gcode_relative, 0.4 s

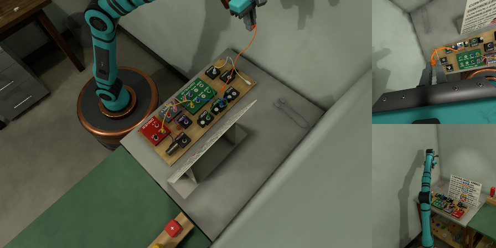R 608 539 421, 22 20 -96, 12 -98 -18, 11. Camera 1059 23 1019, -39 18 -90, 55 84 -7

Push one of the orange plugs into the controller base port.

G91 G1 X13.1 Y25.5 Z-15.7 A-1.6 B-0.3 C1.8 S0.0
